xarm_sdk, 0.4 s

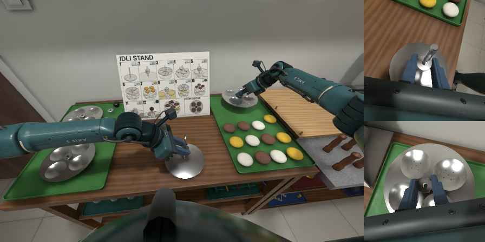R 697 -374 85, 53 31 -79, 50 -87 0, 26. L 392 -48 79, 12 -70 -71, -99 -17 0, 26. Base. Camera 112 -9 479, 72 -8 -69, -11 -99 0
right.set_servo_cartesian([696.5, -374.2, 84.6, -179.8, -37.9, 29.7])
right.set_gripper_position(202)
left.set_servo_cartesian([392.0, -48.1, 79.1, -179.7, -45.1, -80.4])
left.set_gripper_position(198)
base.move(0.0, 0.0, 0.0)

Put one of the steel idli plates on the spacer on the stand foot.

right.set_servo_cartesian([696.1, -374.4, 84.5, -179.8, -37.9, 29.7])
right.set_gripper_position(125)
left.set_servo_cartesian([391.8, -48.1, 38.2, -179.8, -45.1, -80.3])
left.set_gripper_position(130)
base.move(-0.3, -0.3, 0.0)
